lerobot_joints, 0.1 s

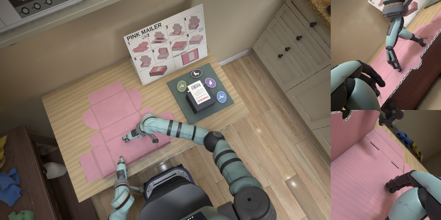R joints 46 19 -50 74 86 -66 -19, 463 27 883, 1 4 -100, 16 99 4, 81, tips 13 -10 102, 18 89 104, 4 88 106. L joints -2 24 -35 133 13 -84 59, 354 122 933, 26 -4 -97, -95 16 -26, 20, tips 13 -17 91, 14 -62 92, 5 -37 62. Torso joints 350. Base. Camera 262 -54 1940, 24 -12 -96, -45 -89 0
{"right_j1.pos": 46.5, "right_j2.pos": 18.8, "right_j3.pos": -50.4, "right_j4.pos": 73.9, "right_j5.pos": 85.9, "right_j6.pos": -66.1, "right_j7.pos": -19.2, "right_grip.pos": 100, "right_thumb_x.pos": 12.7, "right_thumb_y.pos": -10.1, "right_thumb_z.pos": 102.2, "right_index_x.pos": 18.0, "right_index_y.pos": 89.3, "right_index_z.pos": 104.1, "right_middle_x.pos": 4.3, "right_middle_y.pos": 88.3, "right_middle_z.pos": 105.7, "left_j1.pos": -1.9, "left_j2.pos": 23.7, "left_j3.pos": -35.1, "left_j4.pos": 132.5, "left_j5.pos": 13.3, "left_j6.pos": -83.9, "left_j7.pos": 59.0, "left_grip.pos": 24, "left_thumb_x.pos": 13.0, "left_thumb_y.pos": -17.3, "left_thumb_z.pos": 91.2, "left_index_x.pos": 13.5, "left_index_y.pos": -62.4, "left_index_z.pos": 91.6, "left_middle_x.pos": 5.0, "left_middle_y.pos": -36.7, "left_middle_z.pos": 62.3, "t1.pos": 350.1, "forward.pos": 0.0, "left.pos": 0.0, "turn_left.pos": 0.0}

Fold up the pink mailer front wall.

{"right_j1.pos": 46.2, "right_j2.pos": 18.2, "right_j3.pos": -50.6, "right_j4.pos": 72.3, "right_j5.pos": 85.6, "right_j6.pos": -65.6, "right_j7.pos": -20.1, "right_grip.pos": 89, "right_thumb_x.pos": 15.7, "right_thumb_y.pos": -6.1, "right_thumb_z.pos": 103.1, "right_index_x.pos": 17.8, "right_index_y.pos": 89.0, "right_index_z.pos": 104.3, "right_middle_x.pos": 3.5, "right_middle_y.pos": 83.7, "right_middle_z.pos": 107.4, "left_j1.pos": -1.9, "left_j2.pos": 23.8, "left_j3.pos": -35.0, "left_j4.pos": 132.4, "left_j5.pos": 13.6, "left_j6.pos": -84.0, "left_j7.pos": 59.0, "left_grip.pos": 25, "left_thumb_x.pos": 14.0, "left_thumb_y.pos": -16.6, "left_thumb_z.pos": 90.2, "left_index_x.pos": 13.7, "left_index_y.pos": -62.8, "left_index_z.pos": 91.8, "left_middle_x.pos": 5.0, "left_middle_y.pos": -37.1, "left_middle_z.pos": 62.1, "t1.pos": 349.6, "forward.pos": 0.0, "left.pos": 0.0, "turn_left.pos": 0.0}
